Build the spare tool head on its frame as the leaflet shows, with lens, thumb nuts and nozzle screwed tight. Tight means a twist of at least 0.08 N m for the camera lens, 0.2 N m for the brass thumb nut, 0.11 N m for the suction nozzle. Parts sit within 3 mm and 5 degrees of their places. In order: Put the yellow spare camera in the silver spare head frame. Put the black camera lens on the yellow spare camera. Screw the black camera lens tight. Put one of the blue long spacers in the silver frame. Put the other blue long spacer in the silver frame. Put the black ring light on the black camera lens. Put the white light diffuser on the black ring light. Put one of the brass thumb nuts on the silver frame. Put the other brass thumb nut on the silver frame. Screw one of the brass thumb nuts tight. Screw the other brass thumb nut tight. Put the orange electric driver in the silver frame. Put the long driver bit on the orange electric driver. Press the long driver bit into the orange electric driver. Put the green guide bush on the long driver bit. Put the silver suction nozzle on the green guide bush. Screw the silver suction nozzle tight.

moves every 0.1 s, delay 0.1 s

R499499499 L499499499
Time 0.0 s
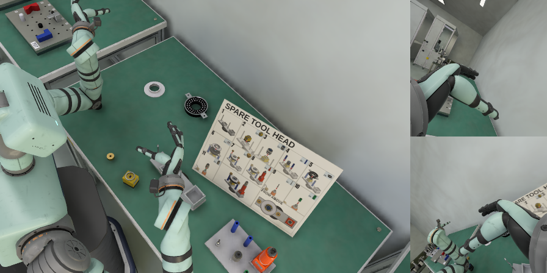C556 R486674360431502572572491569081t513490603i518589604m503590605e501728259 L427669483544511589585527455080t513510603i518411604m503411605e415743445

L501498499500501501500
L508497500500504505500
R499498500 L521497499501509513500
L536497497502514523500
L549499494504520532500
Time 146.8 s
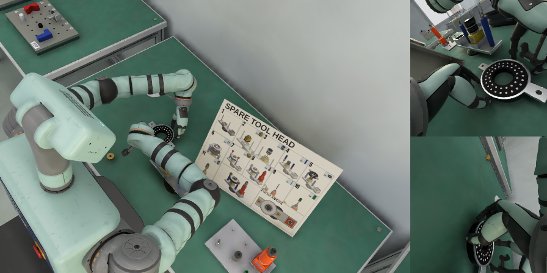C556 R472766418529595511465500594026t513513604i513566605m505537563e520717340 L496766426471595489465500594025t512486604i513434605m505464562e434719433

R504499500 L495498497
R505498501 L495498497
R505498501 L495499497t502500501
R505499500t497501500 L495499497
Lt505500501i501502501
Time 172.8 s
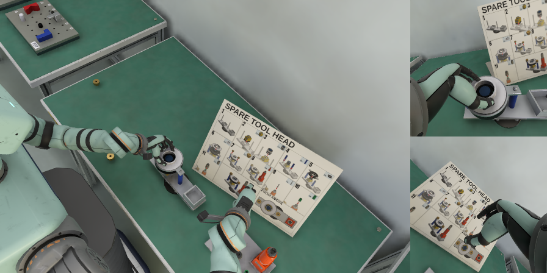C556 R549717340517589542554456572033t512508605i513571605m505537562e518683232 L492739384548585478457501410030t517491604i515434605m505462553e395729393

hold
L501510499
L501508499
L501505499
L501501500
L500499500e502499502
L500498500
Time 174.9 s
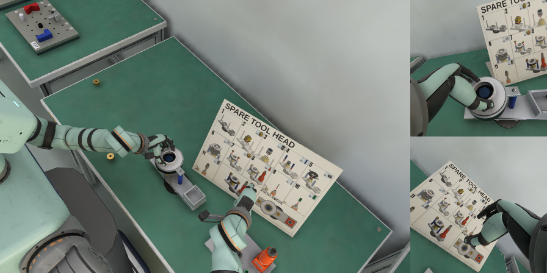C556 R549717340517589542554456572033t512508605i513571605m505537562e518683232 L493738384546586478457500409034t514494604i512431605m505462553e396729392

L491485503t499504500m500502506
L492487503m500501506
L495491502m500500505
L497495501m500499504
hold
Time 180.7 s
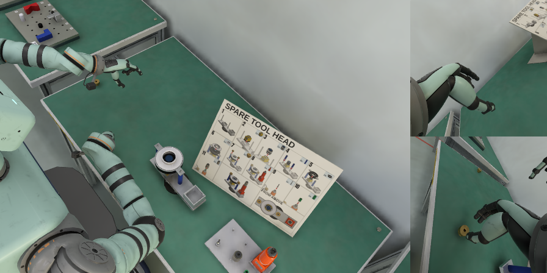C556 R440755396500600500502500600034t513516605i520562605m505562605e483721313 L457717447544589510421543456042t513498604i512424605m505463562e346679430

hold
R500499498
hold
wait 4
R500502499
R500507499
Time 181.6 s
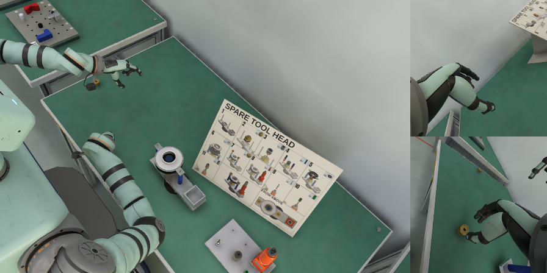C556 R440755396500600500502500600034t513516605i520562605m505562605e483721313 L457717446544589510421543456042t513498604i512424605m505463562e346680429

R499512499
R499515499
R499514498
R500511498
R500509499e502499501
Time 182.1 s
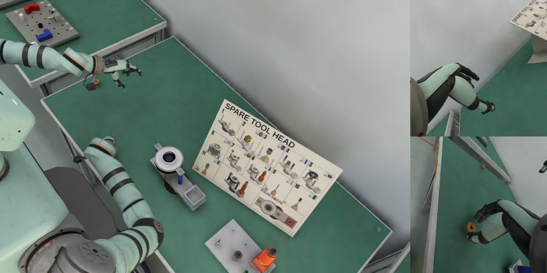C556 R440762396500600500502500600034t513516605i520562605m505562605e482722312 L457717446544589510421543456042t513498604i512424605m505463562e346680429

R500507499
hold
hold
hold
Rt500506500i500496500m500495500
R500499499
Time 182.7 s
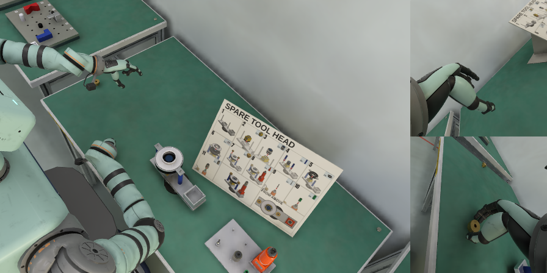C556 R440765396500600500502500600034t513516605i520562605m505562605e483722312 L457717446544589510421543456042t513498604i512424605m505463562e346680429

Rt500506500m500495500
Rt500505500i500496500m500495500
Rt500505500i500496500m500495500
Rt500499500m500495500
Rt500502499i500501500m500499499
Rt500507498i500499500m500498499
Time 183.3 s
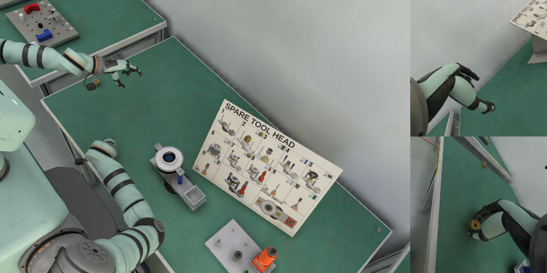C556 R440765396500600500502500600022t513522605i520557605m505555606e483722312 L457717446544589510421543456042t513498604i512424605m505463562e346680429

Rt501513497i500498499m500497498
Ri499496499m500495498
R500497498i499494499m500494498
R500493498
R501488498500499500500
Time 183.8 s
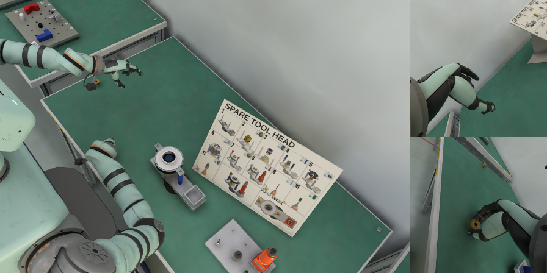C556 R440765396500600500502500600020t513524604i520557605m505556605e483722312 L457717446544589510421543456042t513498604i512424605m505463562e346680429

R504482497500496500500
R509476495500492500500
R515473493500487500500
R521471490500482500500
R526469488500478501500
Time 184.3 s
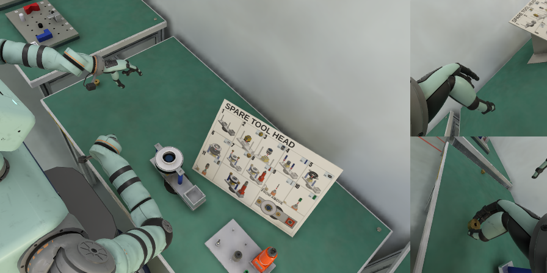C556 R444755394500600500490500599020t513524604i520557605m505555605e490719311 L457717446544589510421543456042t513498604i512424605m505463562e346680429

R529469487500475501500
R531470486499473500500
R531473486499473500500
R531476486499473500500
R531478486500473500500
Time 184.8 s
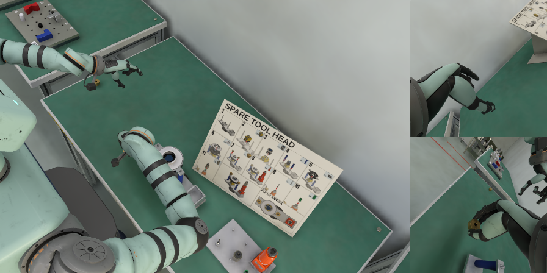C556 R460740388501600500446500584020t513524604i520557605m505555605e512704308 L457717446544589510421543456042t513498604i512424605m505463562e346680429

R531480486500473501500
R531484486499473501500
R532486486499473500500
R532488486499473500500
R531489487500473501500
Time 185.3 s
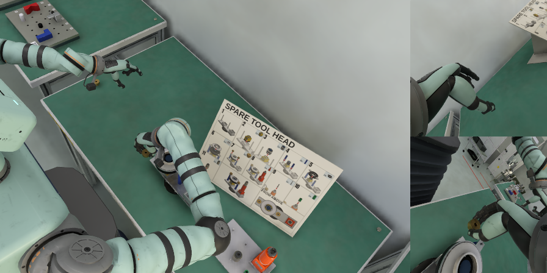C556 R477731381500600500412500547020t513524604i520557605m505555605e523691304 L457717446544589510421543456042t513498604i512424605m505463562e346680429

R531492486500473501500
R531494486499473500500
R530496486499474499500
R529498487500475499500
R525501488499478500500
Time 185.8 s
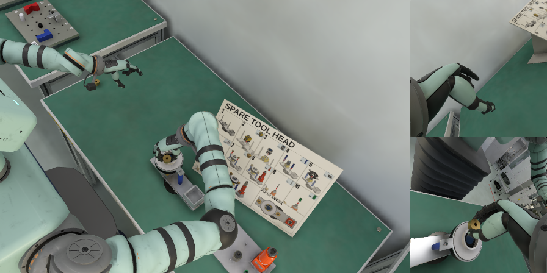C556 R494728375500600500400500499020t513524604i520557605m505555605e525684306 L457717446544589510421543456042t513498604i512424605m505463562e346680429

R520505490499483500500
R513507493500489499500
R506507496500494499500
R502505498
hold
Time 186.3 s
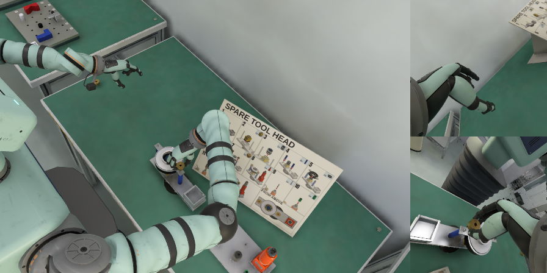C556 R503731371499600500404499471020t513524604i520557605m505555605e524682309 L457717446544589510421543456042t513498604i512424605m505463562e346680429

hold
hold
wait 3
R500500498
R500502499
R500504499
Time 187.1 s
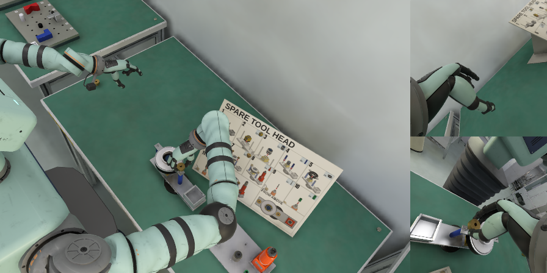C556 R503732371500600500404500471020t513524604i520557605m505555605e524683309 L457717446544589510421543456042t513498604i512424605m505463562e346680429

R500504499
R500504500
R500504499
R500504499
R500503499
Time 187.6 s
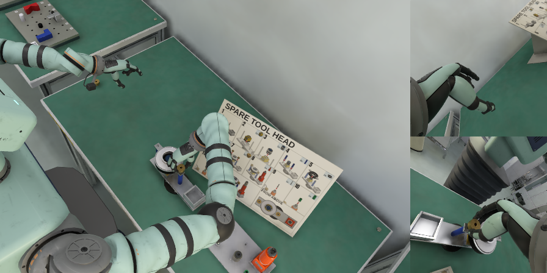C556 R504735372500600500404500471020t513524604i520557605m505555605e523684309 L457717446544589510421543456042t513498604i512424605m505463562e346680429

R499502498
R499501498
R500501499
hold
hold
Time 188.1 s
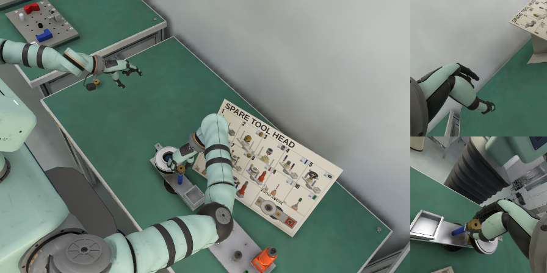C556 R503736372500600500404500471020t513523605i520556605m505555605e523685310 L457717446544589510421543456042t513498604i512424605m505463562e346680429

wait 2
Lt500502500i502497500m500500507
R500500498 Lt500507500i504492500m499492525
Lt500510499i505489499m499468540
Lt500510499i506490499m500450535
Lt500507499m501459520
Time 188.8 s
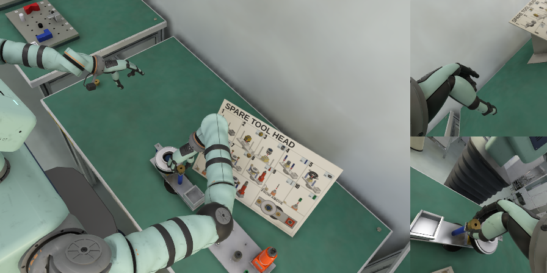C556 R503736372500600500404500471020t513523605i520556605m505555605e523685310 L457717446544589510421543456060t513505604i517415605m504449595e346680429

Lm501474504
Lm501488500
hold
hold
L497499501501498500500t500496501i500504501m500506500
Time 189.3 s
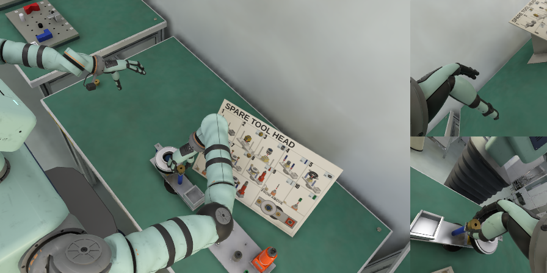C556 R503736372500600500404500471020t513523605i520556605m505555605e523685310 L457717446544589510421543456080t513511603i520411604m505411605e346680429

L492500505501496500500t500490501i500510501m500512500
L485501511501494500500t500487501i500512501
L479503517502491500500t500487500i500512500m500511500
L472506524502487501500t500488500i500511500m500512500
L466509529501484503500t500488500i500511500m500512500
